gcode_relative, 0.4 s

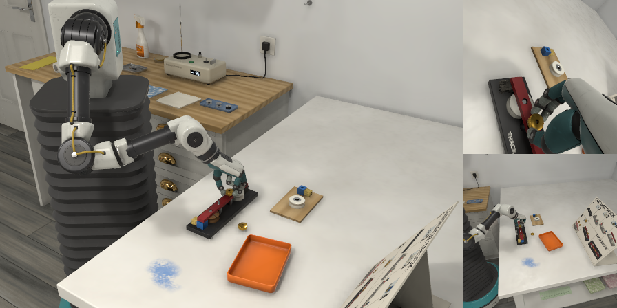R 413 -341 62, 0 0 -100, 99 14 0, 17, tips 16 30 124, 24 63 125, 5 61 125, -10 43 56, -22 42 50. Base. Camera 364 -1542 825, 4 88 -47, 100 -4 1

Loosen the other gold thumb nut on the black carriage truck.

G91 G1 X0.4 Y-0.2 Z-0.1 A-0.2 B-0.2 C16.3 S2.4
